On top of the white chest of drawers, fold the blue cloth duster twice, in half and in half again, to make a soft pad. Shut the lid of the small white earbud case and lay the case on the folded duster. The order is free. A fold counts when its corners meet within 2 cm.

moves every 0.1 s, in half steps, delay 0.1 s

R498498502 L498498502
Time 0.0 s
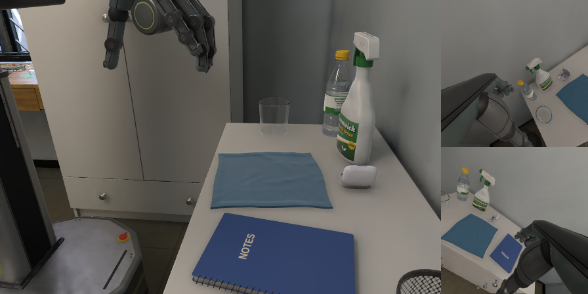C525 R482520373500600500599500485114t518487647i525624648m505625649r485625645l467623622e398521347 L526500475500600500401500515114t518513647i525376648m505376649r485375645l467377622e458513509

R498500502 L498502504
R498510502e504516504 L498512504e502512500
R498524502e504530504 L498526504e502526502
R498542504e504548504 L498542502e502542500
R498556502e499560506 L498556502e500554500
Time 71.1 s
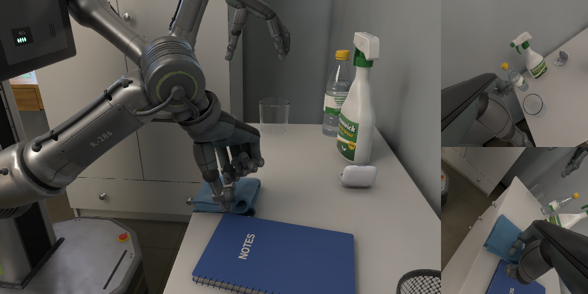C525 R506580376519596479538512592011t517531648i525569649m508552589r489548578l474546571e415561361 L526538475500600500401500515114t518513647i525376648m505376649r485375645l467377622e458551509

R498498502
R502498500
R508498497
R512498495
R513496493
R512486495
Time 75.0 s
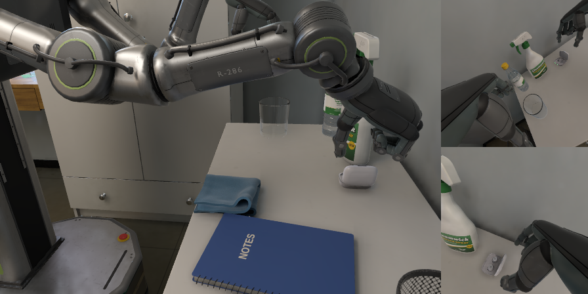C525 R567564386504593537599501488052t518508648i518604649m508552589r489548578l474546571e455525383 L526538476500600500401500515114t518513647i525376648m505376649r485375645l467377622e458551509

hold
hold
hold
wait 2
R494496503
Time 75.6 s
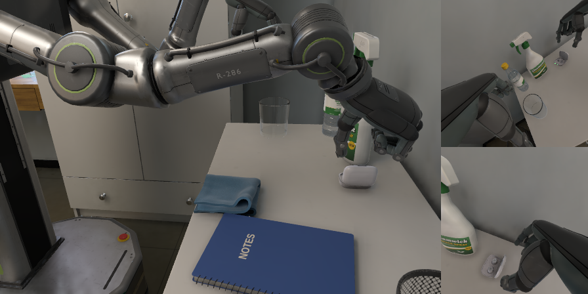C525 R567564386505593537599500486052t518508648i518604649m508552589r489548578l474546571e455526383 L526538475500600500401500515114t518513647i525376648m505376649r485375645l467377622e458551509

hold
hold
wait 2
R497512508
R497530516
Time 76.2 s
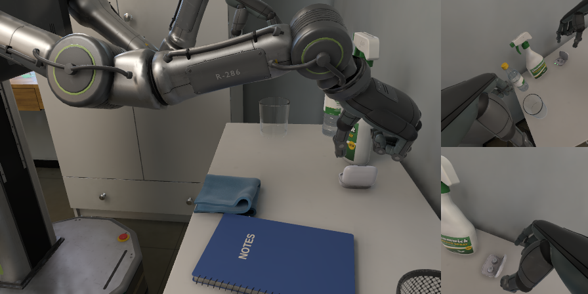C525 R567565386505593537599500486052t518508648i518604649m508552589r489548578l474546571e454526383 L526538475500600500401500515114t518513647i525376648m505376649r485375645l467377622e458551509

R496544522502500500500
R496550524
R496548524
R494546524
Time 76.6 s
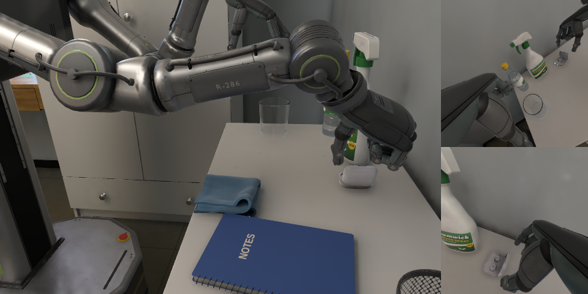C525 R567570388505593537599500486052t518508648i518604649m508552589r489548578l474546571e454529385 L526538475500600500401500515114t518513647i525376648m505376649r485375645l467377622e458551509

R495532516
R495518510
R496504506
hold
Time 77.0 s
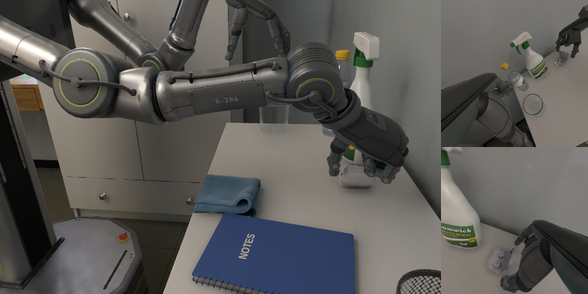C525 R567577391505593538599500486052t518508648i518604649m508552589r489548578l474546571e454532387 L526538475500600500401500515114t518513647i525376648m505376649r485375645l467377622e458551509

hold
hold
Rt500504500i500498500
Rt500507500i500494500
Rt500510500i500491500
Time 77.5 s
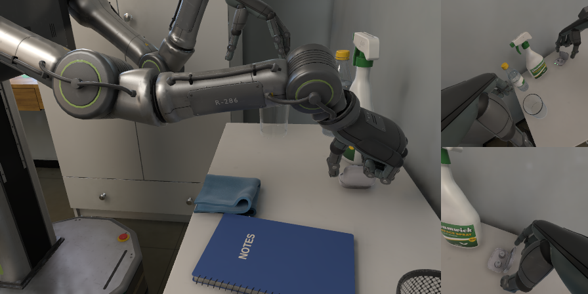C525 R567577391505593537599500486051t517509648i518603649m508552589r489548578l474546571e453532387 L526538475500600500401500515114t518513647i525376648m505376649r485375645l467377622e458551509

Rt500511500i500489500
Rt500510500i500489500
Rt500504500i500489500
Rt501504499i501493499m500500499r500500499l501500499
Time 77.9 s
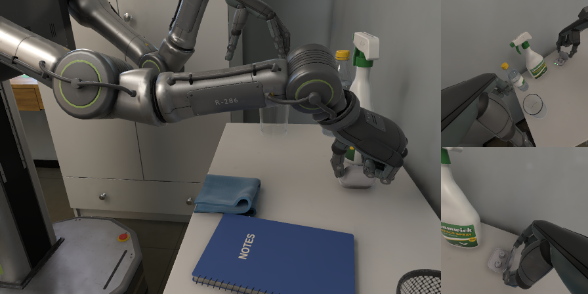C525 R567577391505593537599500486036t517519648i518594650m508552589r489548578l474546571e453532387 L526538475500600500401500515114t518513647i525376648m505376649r485375645l467377622e458551509

Rt502513498i502487498m500500496r500500497l501500497
Rt502522496i503482496r500500496
Ri502482497m500500496l501501497
Rt501523496i502479496m500500496r500500497l501501497
